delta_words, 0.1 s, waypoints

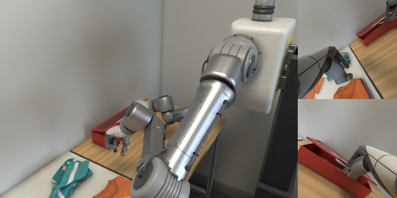R -82 659 1163, -38 89 24, -76 -45 47, 0, tips 18 47 133, 18 57 135, 7 48 68, -11 47 60. L -116 609 806, 0 100 1, 85 0 -53, 9, tips 16 -33 134, 16 -69 135, 7 -47 80, -11 -44 71. Base. Camera 1570, 0 42 91, 100 -1 0

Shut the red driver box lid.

R right 4 down 14 near 3 tipnear 1 tipright 1t501514495i502486494m500500500r500500500 L left 1 close 1t500500500i500500500m500500500r500500500 B501500500
